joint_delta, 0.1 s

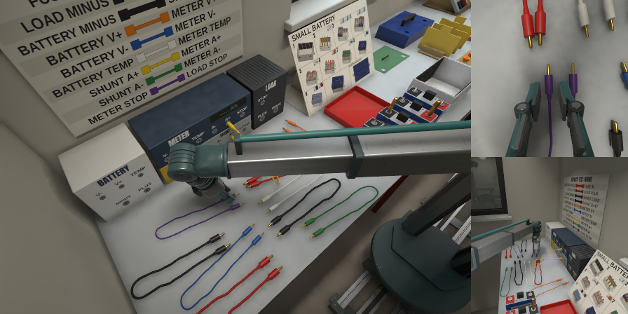R joints 40 86 231 231 -9 -106 154, 677 -565 35, -36 9 -93, 25 97 0, 23. Torso joints 680. Base. Camera 850 -234 700, -33 -51 -80, -79 61 -6

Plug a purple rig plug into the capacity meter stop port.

R499491500500500509504500 B500500500
